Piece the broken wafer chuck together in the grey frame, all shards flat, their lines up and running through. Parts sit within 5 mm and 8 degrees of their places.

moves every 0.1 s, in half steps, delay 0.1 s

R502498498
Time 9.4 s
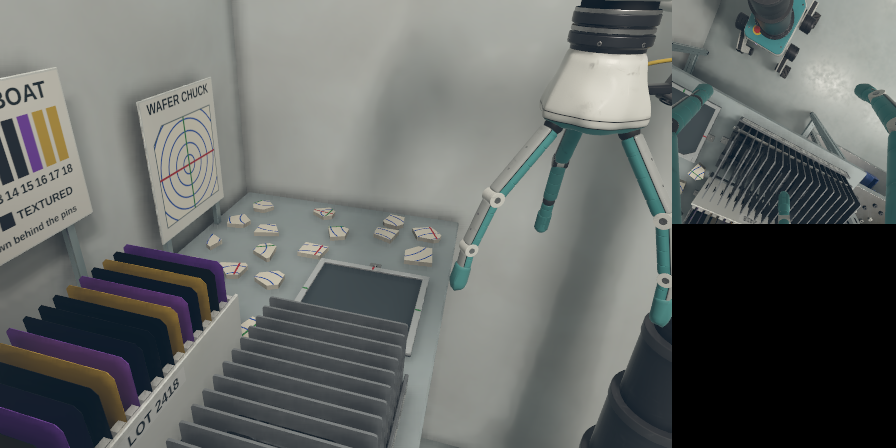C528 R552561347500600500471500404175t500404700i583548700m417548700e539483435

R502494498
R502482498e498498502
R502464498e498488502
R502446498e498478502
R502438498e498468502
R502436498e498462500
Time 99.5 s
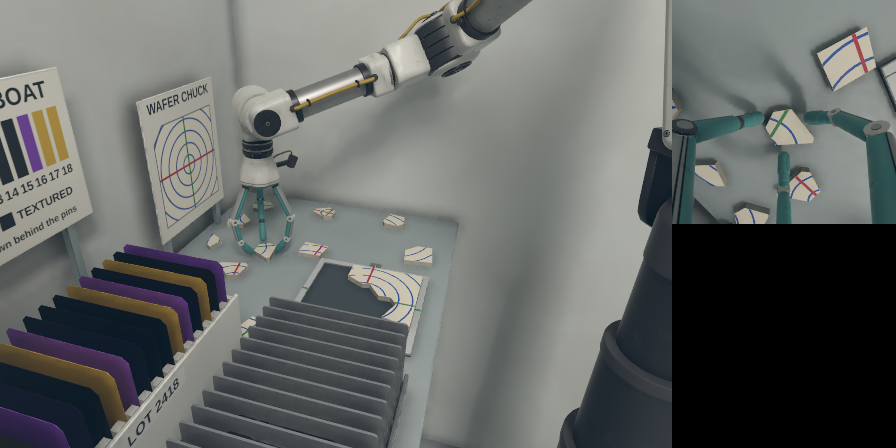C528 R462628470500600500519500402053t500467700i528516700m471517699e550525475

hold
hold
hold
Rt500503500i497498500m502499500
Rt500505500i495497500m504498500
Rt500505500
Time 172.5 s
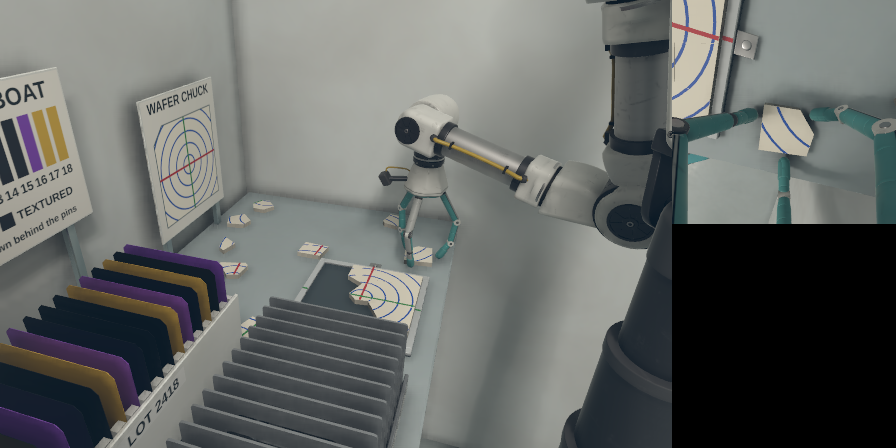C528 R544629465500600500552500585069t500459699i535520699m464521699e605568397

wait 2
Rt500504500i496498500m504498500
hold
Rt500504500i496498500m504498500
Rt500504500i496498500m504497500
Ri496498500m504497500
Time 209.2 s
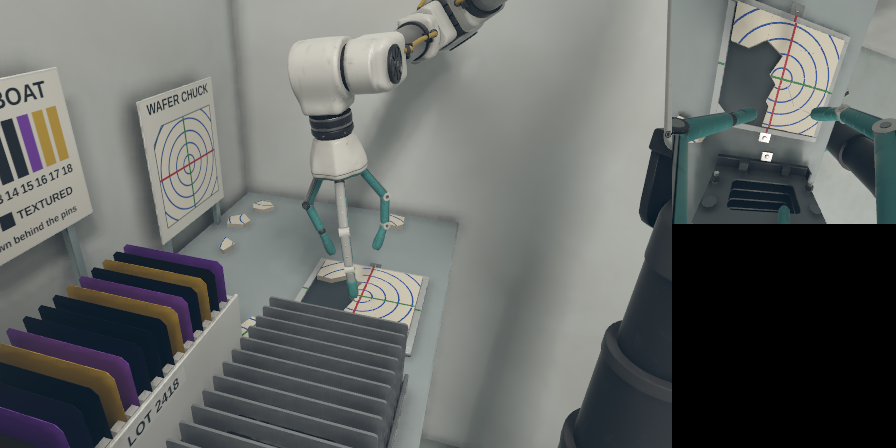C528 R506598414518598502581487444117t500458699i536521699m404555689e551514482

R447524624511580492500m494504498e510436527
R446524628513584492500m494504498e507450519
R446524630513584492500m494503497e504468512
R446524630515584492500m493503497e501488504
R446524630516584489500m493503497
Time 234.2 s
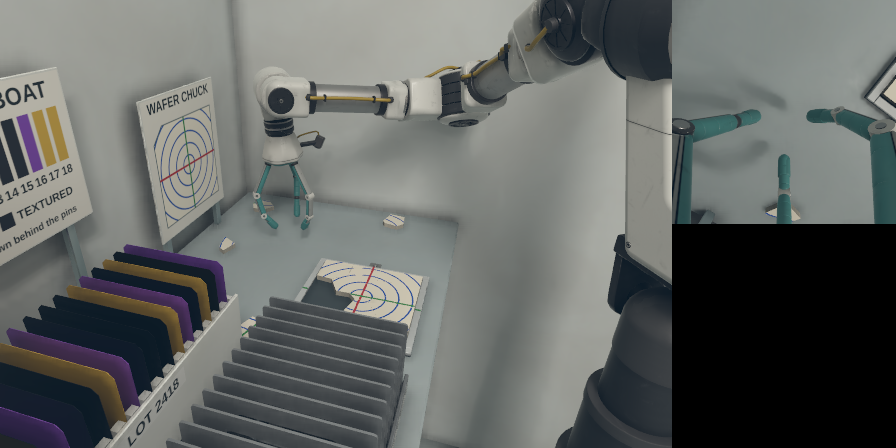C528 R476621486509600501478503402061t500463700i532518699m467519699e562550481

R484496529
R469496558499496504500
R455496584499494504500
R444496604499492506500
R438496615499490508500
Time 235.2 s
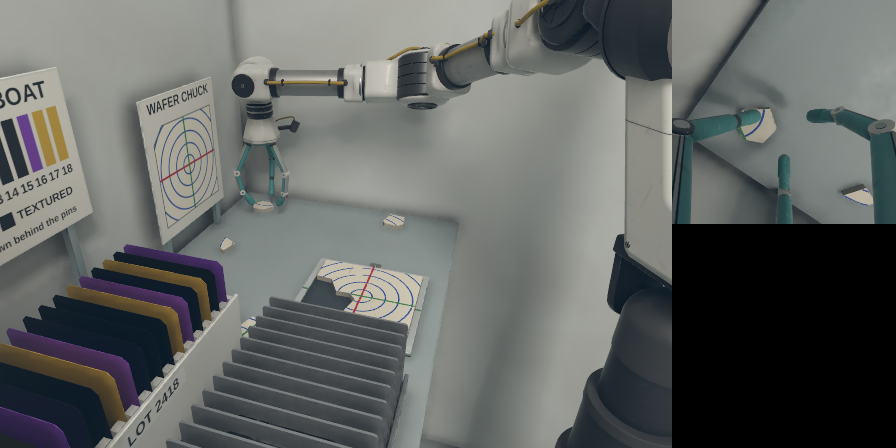C528 R457621518502600499487500401061t500463700i532518699m467519699e542541480

R483514533503496504500
hold
R500506502
R504500497
hold
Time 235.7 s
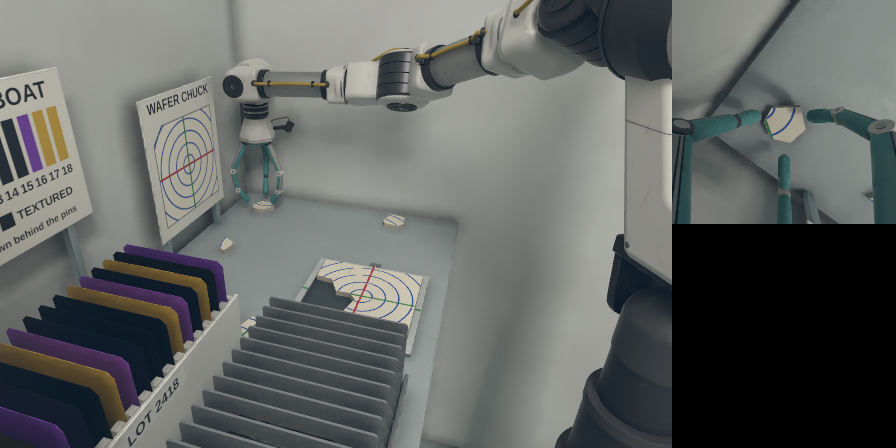C528 R453623524500600500489500401061t500463700i532518699m467519699e532541475

hold
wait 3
R507494495
R509494492
hold
hold
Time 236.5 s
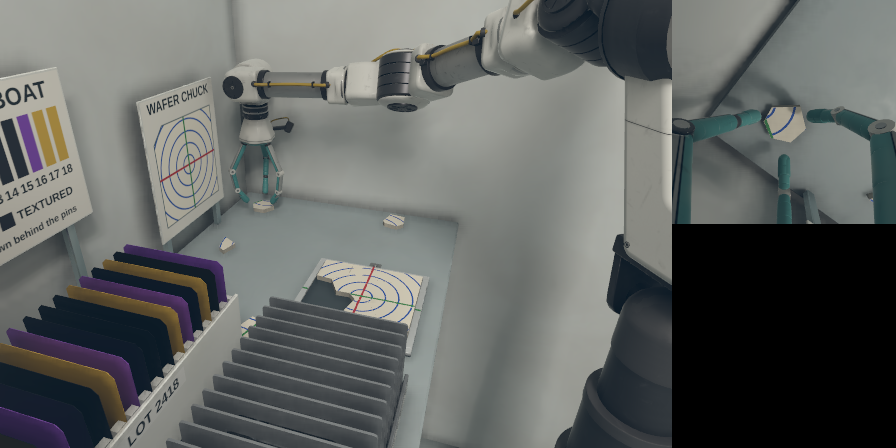C528 R453623524500600500489500401061t500463700i532518699m467519699e533541475

hold
hold
R506502497
R508510499
R508520499
R508526497498500502500
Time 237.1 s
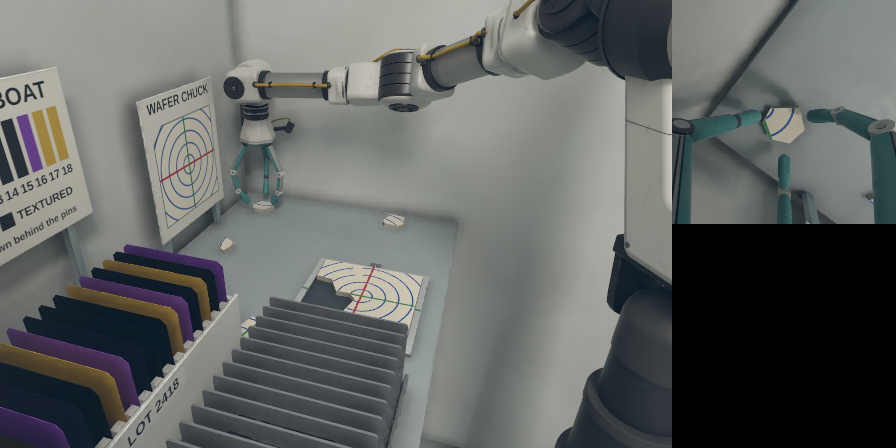C528 R453624524500600500489500401061t500463700i532518699m467519699e533541475

R506522497
R508516497
R506508497
hold
hold
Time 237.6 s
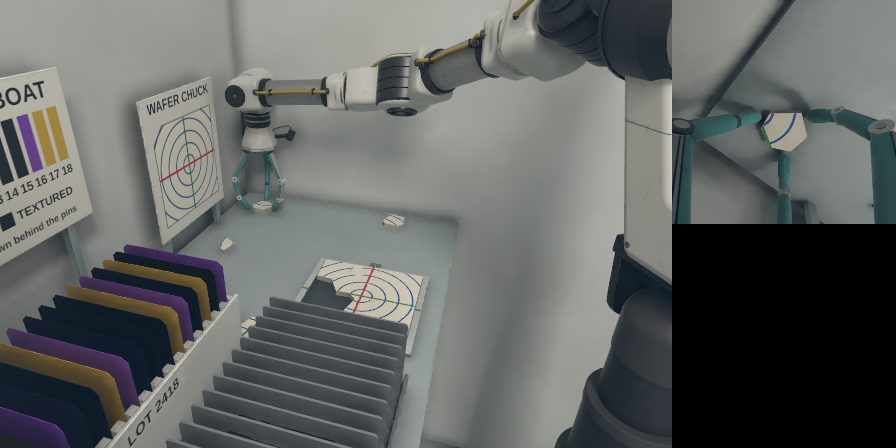C528 R454629524500600499489499401061t500463700i532518699m467519699e532543474

hold
hold
Rt500505500i496498500m504497500
hold
Rt500505500i496498500m504497500
Rt500505500i496498500m504498500
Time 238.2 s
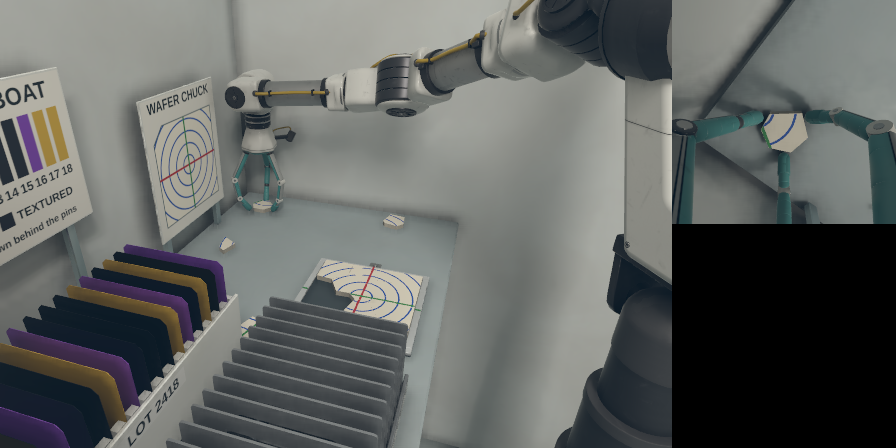C528 R453629524500600499489499401054t500467700i529517699m470517699e532543474

Rt500505500i496498500m504498500
Rt500501500i500500501m504498500
Rt500504499i496497499m504498499
Rt500509497i489493497m511494497
Rt500515496i482489494m517490495
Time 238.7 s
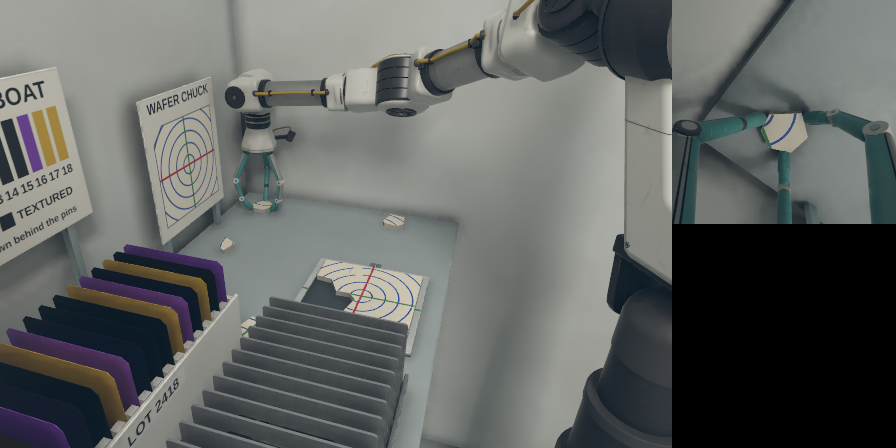C528 R453629524500600499489499401049t500470700i527516700m474515700e532543474

Ri481489494m517489495
R507486495
R507470495
R513458482500506500500m517490495
R522452458500514500500i483489495e548502523
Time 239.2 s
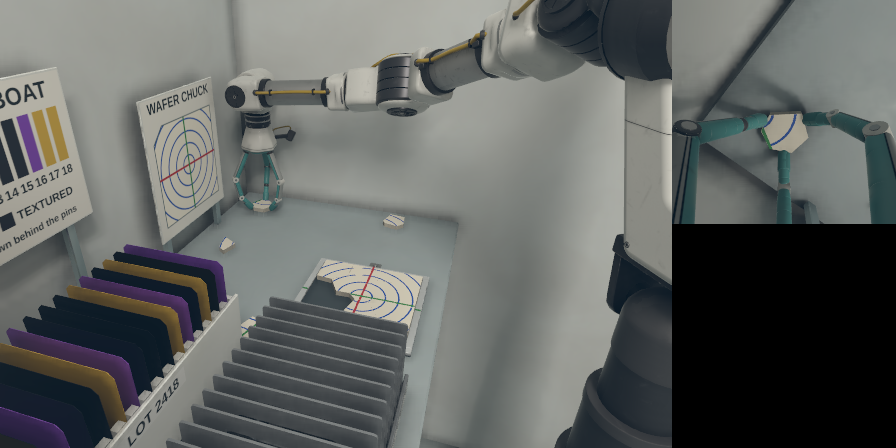C528 R454628524500600499489499401045t500472699i526516699m475515699e532543474

R534452432500520500500e569514527
R543464404500526500500e585524525
R552476384500532500500
R560488371500536500500
R563494364498538498500
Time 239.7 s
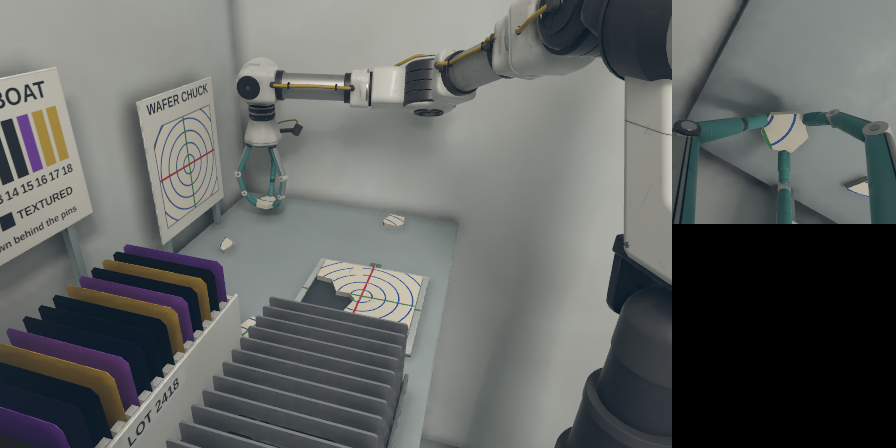C528 R459621511499600500476500403045t500472699i526516699m475515699e547545480

R563494364498538498500
R563496364498538498500
R561496364500540498500
R561496364500540498500e553534487
R561496364498538500500e548514498
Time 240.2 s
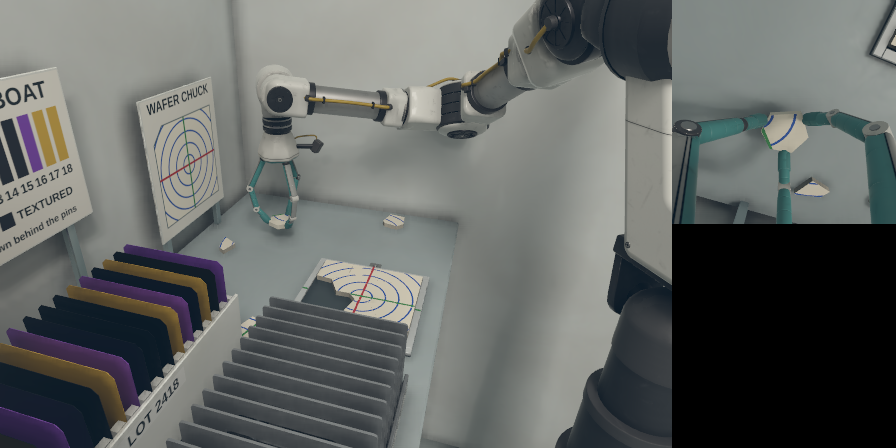C528 R469621487500600501454500411045t500472699i526516699m475515699e563556478

R561498364498538500500e543498505
R561498363498538498500e535494506
R561498363498538498500e526490508
R561498363498538498500e518488509
R561498363498538498500e511498502
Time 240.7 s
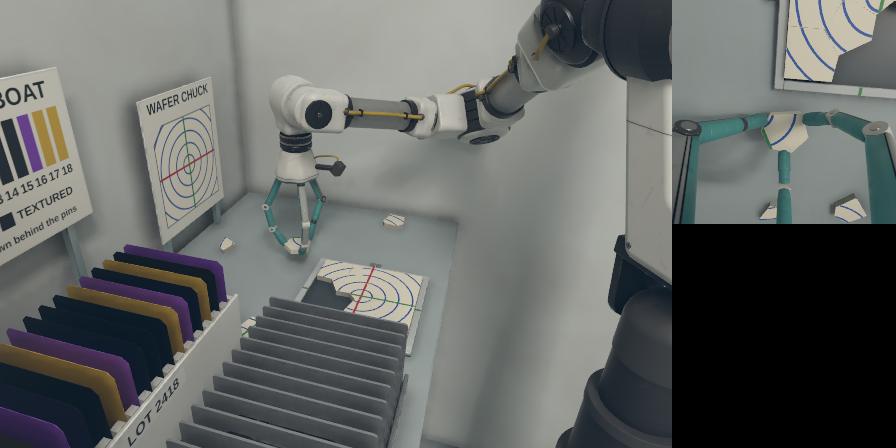C528 R482620458500600501430501428045t500472699i526516699m475515699e571557478

R559496365498538500500e501490506
R559498367498538500500e494500499
R553502378498534500500
R548506395498530498500
R533512426498522498500
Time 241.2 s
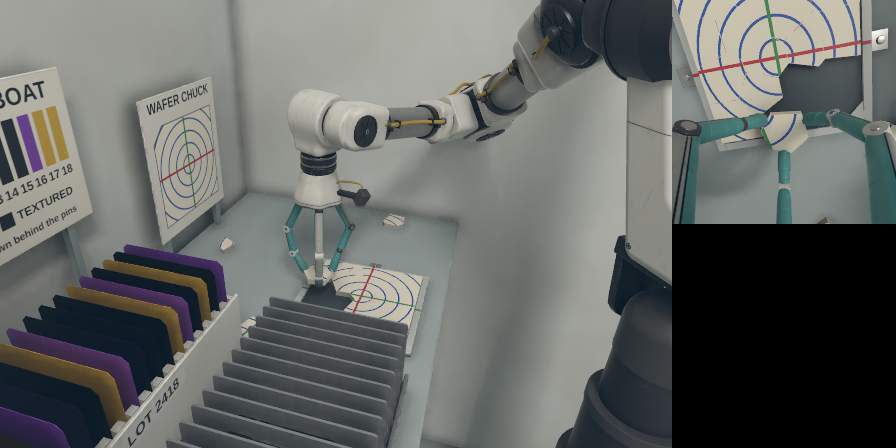C528 R493621432500600501414501448045t500472699i526516699m475515699e571557479

R521518454498516498500
R511516478
hold
hold
hold
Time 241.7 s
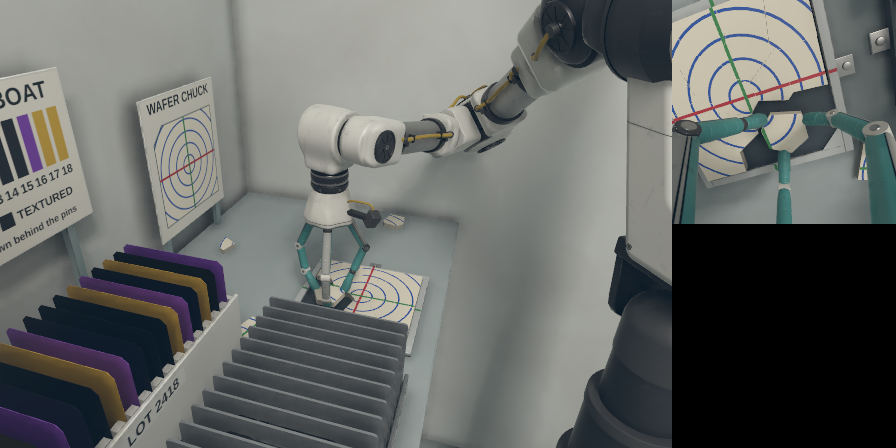C528 R497624422501600500409501458045t500472699i526516699m475515699e570561476

hold
Rt500513497i483488495
hold
hold
R498498500
hold
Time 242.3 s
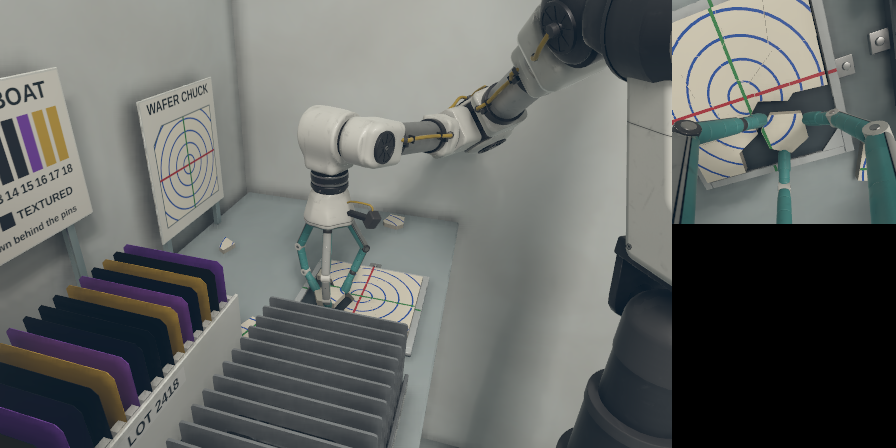C528 R497624422501600500409501458045t500472699i526515699m475515699e571561476

hold
hold
R502498498
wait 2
R502502498502502502500
R502508500
R502516500500504502500
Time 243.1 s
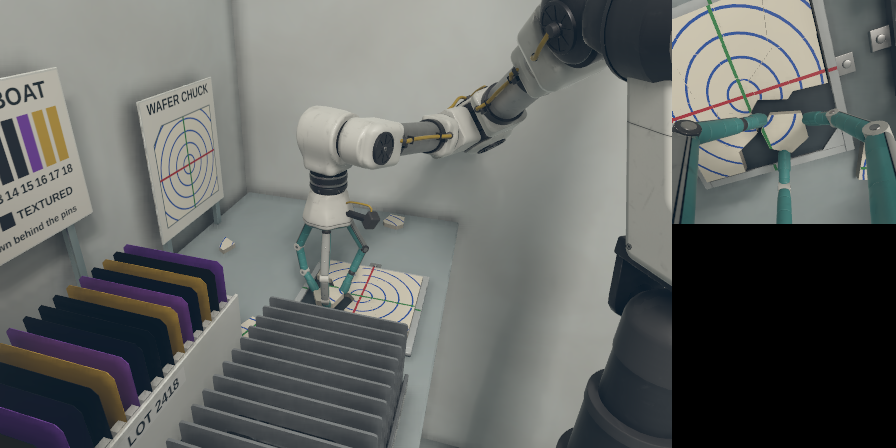C528 R497624422501600500409501458045t500472699i526515699m475515699e570561475

R502520500500504502500
R502520498
R502514498
R502508498500502502500
hold
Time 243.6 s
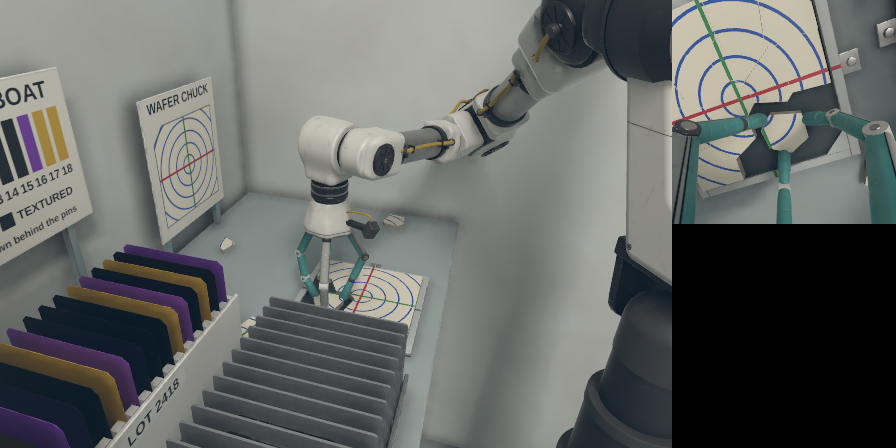C528 R497628423500600500408500460045t500472699i526515699m475515699e572563475

hold
Ri482489494
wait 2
Rt500506499i491494498m508495498
Rt500499500i500500501m501500500
Ri501500500m499500500
Rt500499500i501501500m499501500
Rt500498500i502501500m498501500
Rt500497500i502501500m498501500
Rt500497500i504502500m498501500
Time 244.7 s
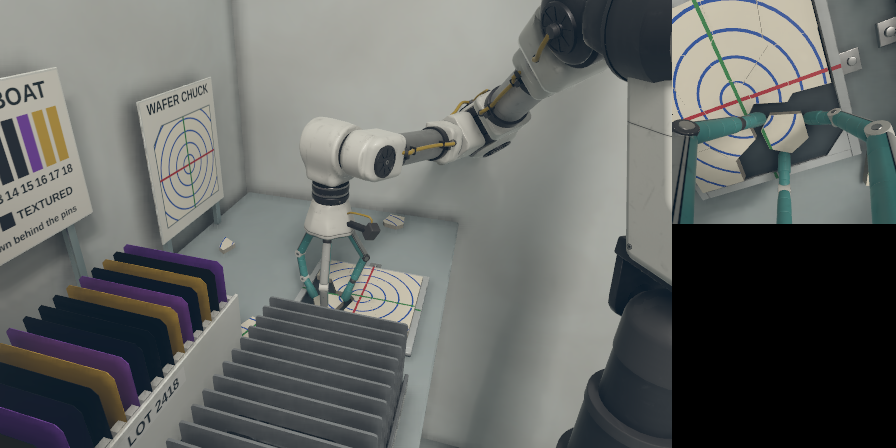C528 R497628423499600500408499461051t500469699i528516699m472516699e572563474

hold
Ri503502500
Ri502501500
R502490498i502501500
R502476498
R500470498503504493500t500499500i500499500m499501500e477484510
